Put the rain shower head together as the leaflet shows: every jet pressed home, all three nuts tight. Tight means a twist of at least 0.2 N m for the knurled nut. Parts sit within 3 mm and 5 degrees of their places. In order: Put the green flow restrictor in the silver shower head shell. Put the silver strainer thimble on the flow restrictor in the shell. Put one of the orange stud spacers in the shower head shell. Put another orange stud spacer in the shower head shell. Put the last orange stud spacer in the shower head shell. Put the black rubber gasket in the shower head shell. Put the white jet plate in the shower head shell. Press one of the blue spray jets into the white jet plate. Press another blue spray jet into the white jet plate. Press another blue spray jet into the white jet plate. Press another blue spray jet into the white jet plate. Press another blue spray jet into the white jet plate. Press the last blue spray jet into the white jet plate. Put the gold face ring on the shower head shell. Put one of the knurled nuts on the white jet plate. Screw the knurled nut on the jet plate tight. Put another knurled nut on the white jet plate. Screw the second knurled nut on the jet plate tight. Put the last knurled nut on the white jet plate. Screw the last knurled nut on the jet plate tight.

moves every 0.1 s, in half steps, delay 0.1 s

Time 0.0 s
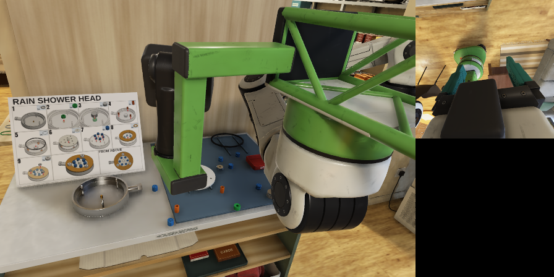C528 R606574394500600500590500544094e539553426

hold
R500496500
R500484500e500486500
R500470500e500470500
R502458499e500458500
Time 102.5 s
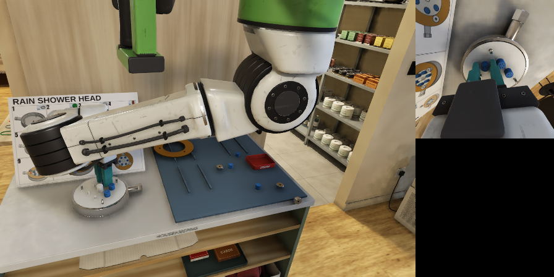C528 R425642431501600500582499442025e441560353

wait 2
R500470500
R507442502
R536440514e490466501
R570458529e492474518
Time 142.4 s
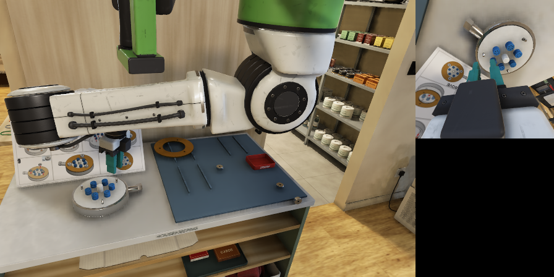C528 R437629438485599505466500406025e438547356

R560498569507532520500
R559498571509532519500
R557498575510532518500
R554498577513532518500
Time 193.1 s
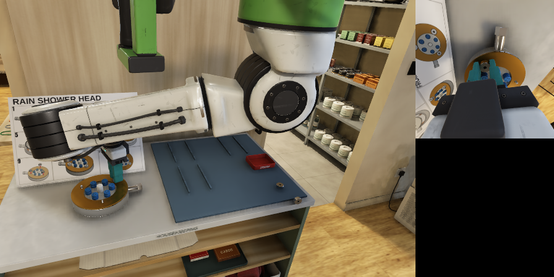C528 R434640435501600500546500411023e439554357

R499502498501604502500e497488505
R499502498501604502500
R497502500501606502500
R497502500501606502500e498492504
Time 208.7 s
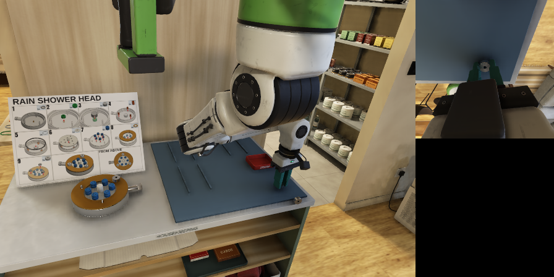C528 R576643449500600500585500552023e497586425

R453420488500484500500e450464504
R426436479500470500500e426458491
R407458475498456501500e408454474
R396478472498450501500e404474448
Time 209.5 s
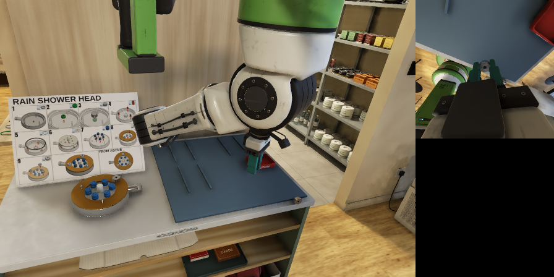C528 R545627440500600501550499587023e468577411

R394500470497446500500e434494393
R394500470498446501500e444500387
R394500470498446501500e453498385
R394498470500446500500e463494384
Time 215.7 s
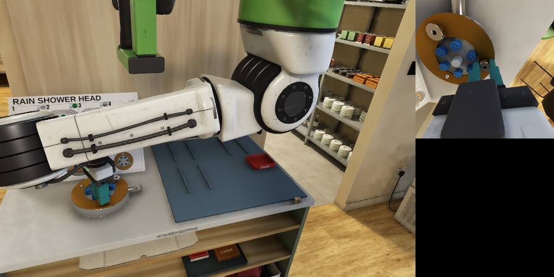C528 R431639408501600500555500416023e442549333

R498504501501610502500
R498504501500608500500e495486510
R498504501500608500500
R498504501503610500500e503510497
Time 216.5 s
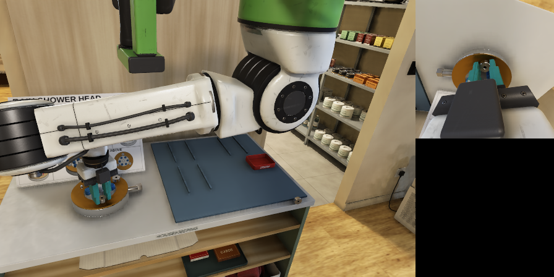C528 R431639408500600500417500445023e441546334

R498504501500526500500
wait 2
R498504501501500502515
R498504501501500502508
hold
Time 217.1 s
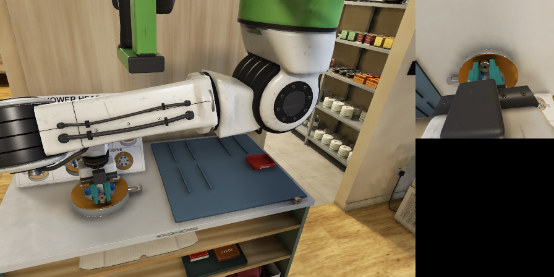C528 R431639408500600500411500454023e441546334

hold
hold
hold
R502496499500498500500
R502492499500484500500
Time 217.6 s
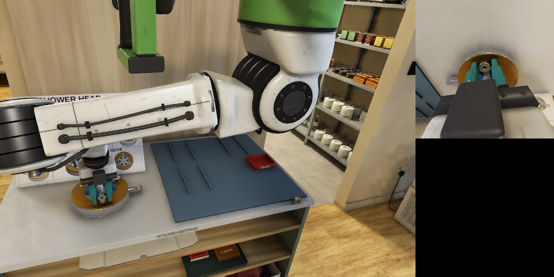C528 R431640409500600500411500454031e441546334

R502486499500466500500
R500490500500436500500
R500496500500408500500e503510495
R500500500500396500500
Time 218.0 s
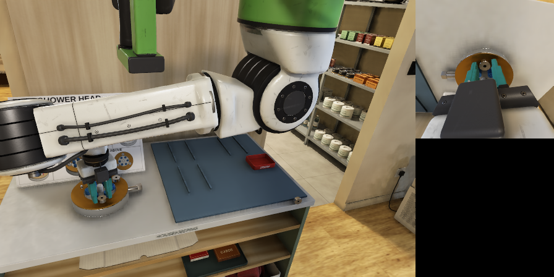C528 R431638408500600500432500427031e441547333

R500498500500394500500e503510495
R500500500500394500500
R502500499500394500500
R502500499500394500500e505516496
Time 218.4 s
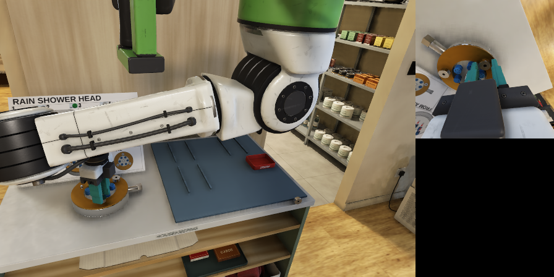C528 R431638408500600500503500400031e442550332

R500500500500394500500
R500500500499392498500
R500500500499392498500e506518498
R500498500500394500500
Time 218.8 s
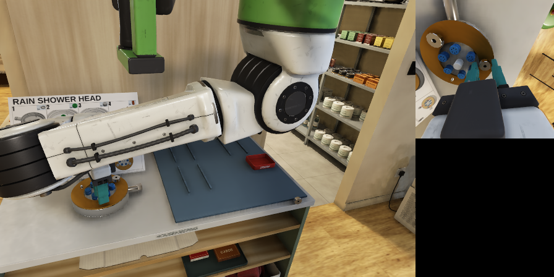C528 R431638408501600500573499432031e444554331

R500498500498394501500
R500500500500394500500
R500500500500394500500e507520496
R502500499500394500500
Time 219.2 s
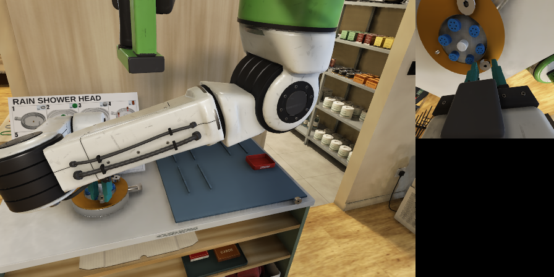C528 R431638408500600500600500503031e446559329

R501500502500394500500
R500500500499392498500
R500500500499392498500e510524499
R500500500498394501500
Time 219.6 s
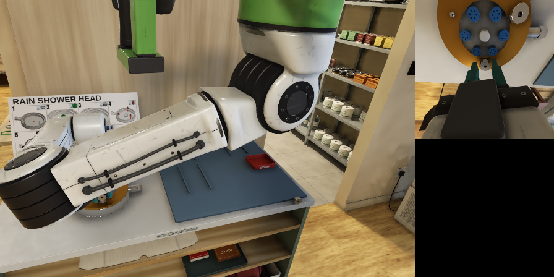C528 R431638408501600500568499573031e448565329

R500498500498394501500
R500500500500394500500e514532498
R500500500500394500500
R502500499500394500500
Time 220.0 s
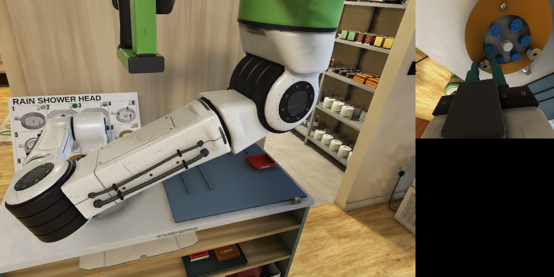C528 R431638408500600500497500600031e451571328

R502500499500394500500e517530501
R500500500500394500500
R500500500500398500500
R503504500500422500500
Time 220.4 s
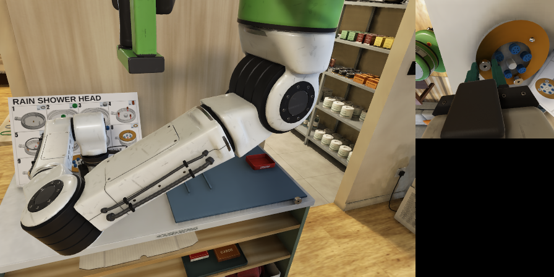C528 R431638408501600500427500569031e455579329

R500508500498450501500
R500508500500474500500e503506503
Re498498501
R500498500500500500500
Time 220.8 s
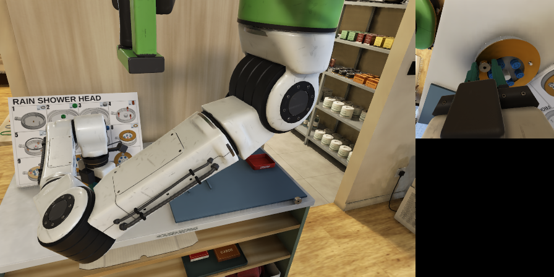C528 R431640408501600500409500541031e457581329

hold
R500500500500500500484
R500500500500500500500
hold
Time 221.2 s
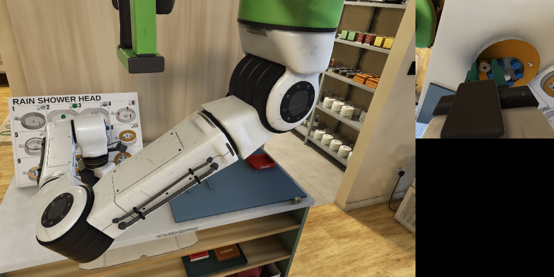C528 R431639408501600500409500541031e457581329

hold
hold
hold
R500498500500508500500
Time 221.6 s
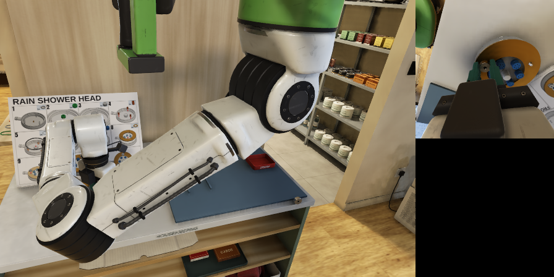C528 R431639408501600500409501542024e457581329

R500500500500546500500
R500500500501588502500
R500500500501608502500e478460496
R500500500500612500500
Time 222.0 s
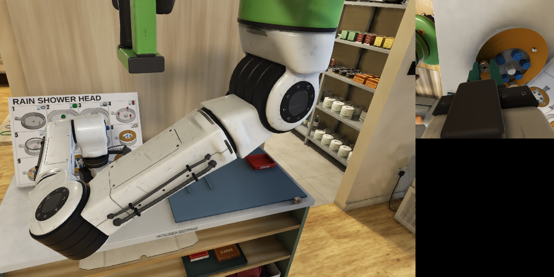C528 R431639408500600500443500582024e454576329

R500502500500612500500
R500502500500612500500e480464499
R500502500500612500500
R500502500500612500500
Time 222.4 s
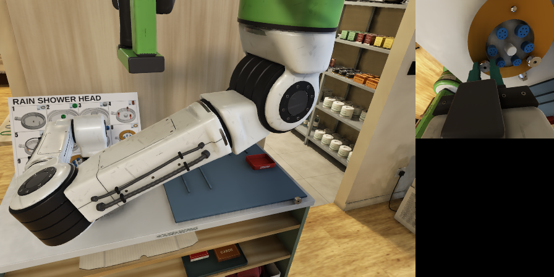C528 R431640408501600500521500598024e450569329

R500502500501612502500e484466503
R500502500501612502500
R500502500500612500500
R500502500500612500500e487470506
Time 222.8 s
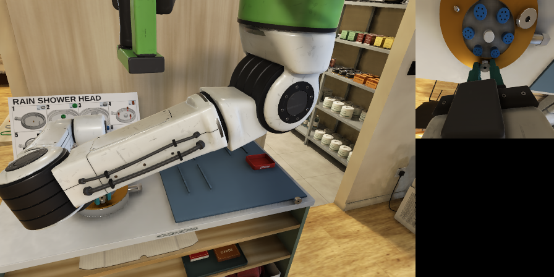C528 R431640408500600500581500559024e447563329

R500502500500612500500
R500502500500612500500
R500502500500612500500e491476505
R500502500500612500500
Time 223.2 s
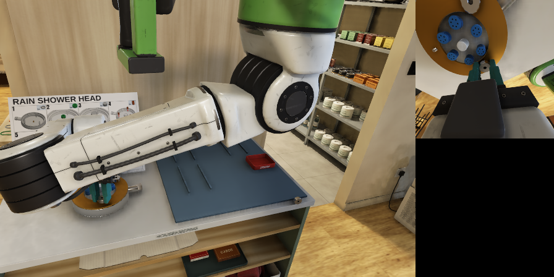C528 R431640408501600500598499481024e445558330

R500502500500612500500
R500502500501612502500e492478507
R500502500501612502500
R500502500500612500500
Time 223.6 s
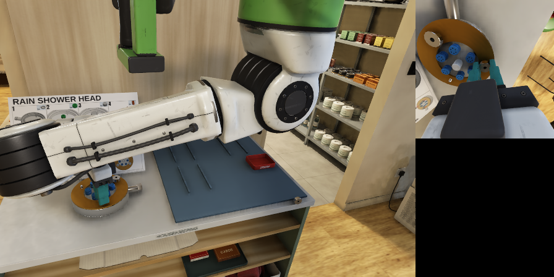C528 R431640408500600500544500410023e443552332

R500502500500612500500e494484508
R500502500500612500500
R500502500500614500500e494482508
R500502500500614500500
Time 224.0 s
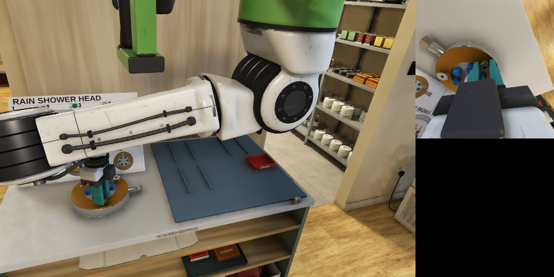C528 R431640408500600500464500407023e441548333

R500502500500612500500
R500502500500604500500e497488505
R500502500500566500500
R500502500500526500500
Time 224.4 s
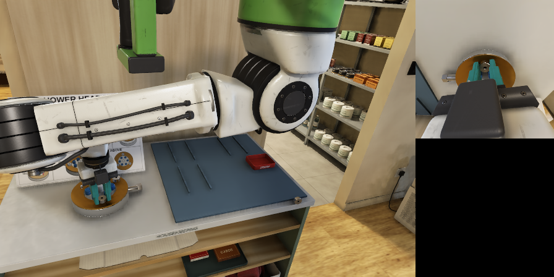C528 R431640408500600500413500451023e441545335

hold
hold
R500502500502498499514
R500502500502498499508
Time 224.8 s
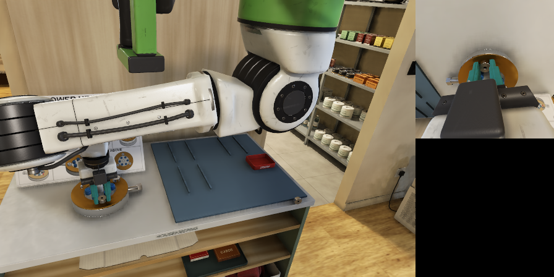C528 R431640408500600500412500453023e441545334

hold
hold
hold
R500498500500500500500
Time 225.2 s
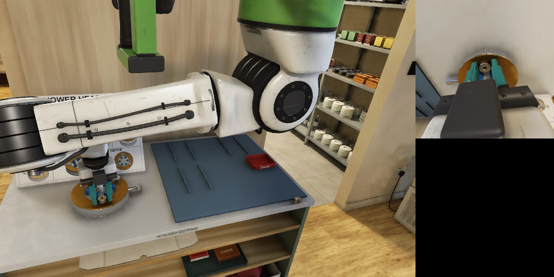C528 R431640408501600500412501453031e441546334

R500496500500498500500
R500492500500484500500
R500486500500464500500
R500488500500436500500e506520489
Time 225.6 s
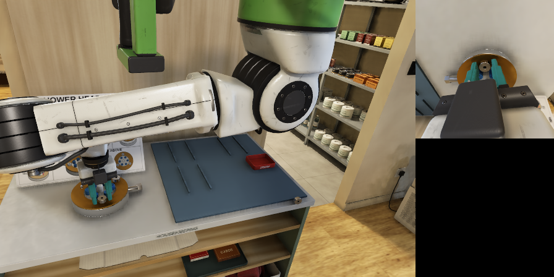C528 R431639408501600500418501442031e441545334

R500496500500410500500e511536485
R502500499500396500500
R500500500498394501500
R500500500497394500500
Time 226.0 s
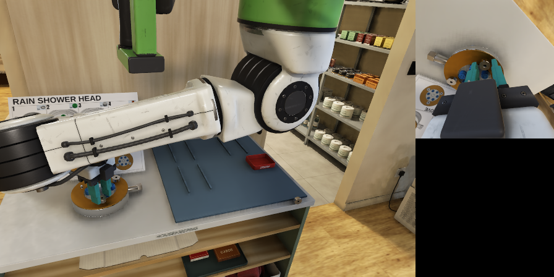C528 R431638408500600500476500403031e443552331

R501500502499394498500e506520498
R500500500500394500500
R500500500500394500500e506518495
R502500499500394500500
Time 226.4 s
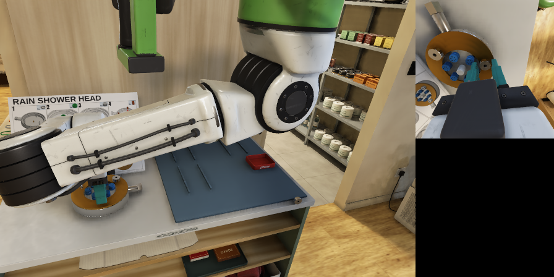C528 R431638408501600500551500414031e444556330

R502498499498394501500
R500498500498394501500
R500500500500394500500e509522498
R500500500500394500500
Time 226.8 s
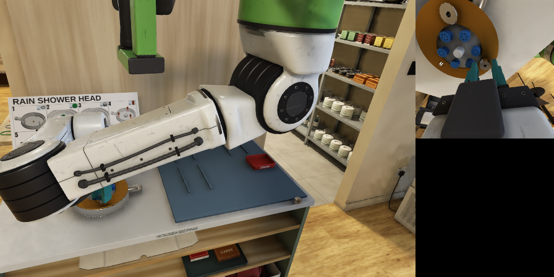C528 R431638408500600500597500475031e446561329

R500500500500394500500
R500500500500394500500
R500500500500394500500e513526499
R501500502499394498500
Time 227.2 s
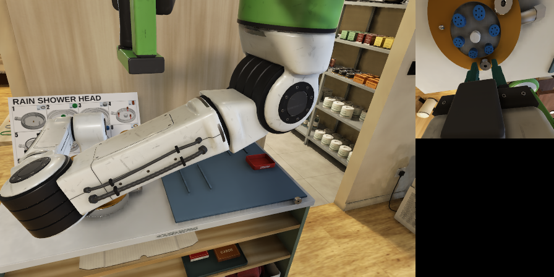C528 R431638408500600500586500550031e449568328

R500500500499394498500
R502500499500394500500e516532500
R500498500498394501500e513524499
R500498500500394500500e510520502
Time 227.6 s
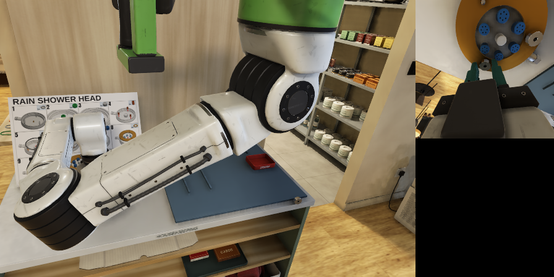C528 R431638408500600500526500597031e452574328

R500500500500394500500
R500500500500394500500e517532504
R503500500500394500500
R502500499500394500500
